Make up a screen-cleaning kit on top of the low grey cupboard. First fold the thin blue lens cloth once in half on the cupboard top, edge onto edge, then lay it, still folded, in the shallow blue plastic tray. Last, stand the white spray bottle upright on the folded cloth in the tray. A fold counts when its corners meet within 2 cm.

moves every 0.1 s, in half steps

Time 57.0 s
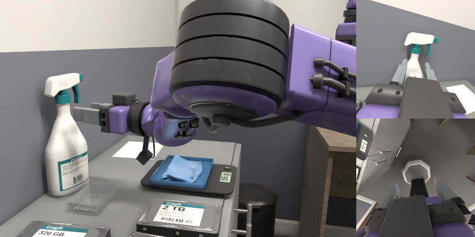C513 R599523436500600500586500552094e682472452 L447536421412500547547500588044e508504319

hold
L481498508500498500500
L460496516500496500500
L450496523
L452498524
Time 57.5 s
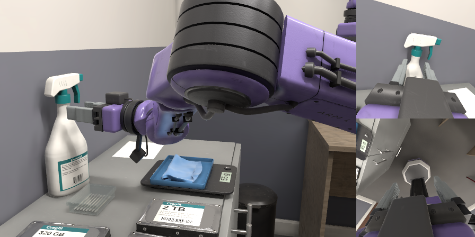C513 R599523436500600500586500552094e682472452 L442536423411500545545500589044e507501324

L456498523
L458498523
L457500521
L459500521
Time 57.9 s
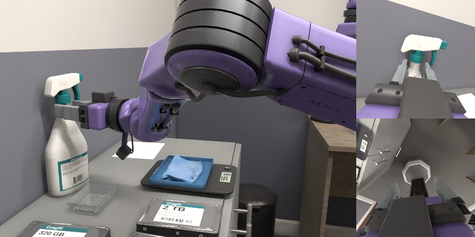C513 R599523436500600500586500552094e682472452 L434536427411500545545500589044e507499331

L472500514
L487500507
hold
L500498500
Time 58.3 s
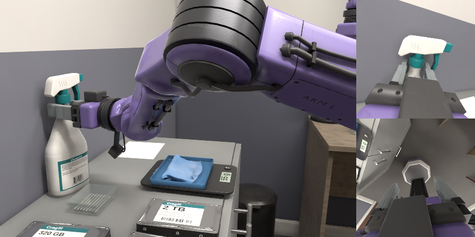C513 R599523436500600500586500552094e682472452 L431536429411500545545500589044e507499334

hold
L500500500500500500460
L500500500500500500460
L500500500500500500468
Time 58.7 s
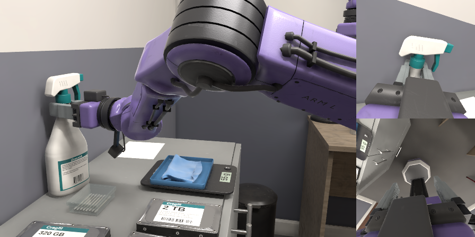C513 R599523436500600500586500552094e682472452 L431536429411500545545500589033e507499334

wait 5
L500500500
hold
hold
L502484500
L504466499
L507448496
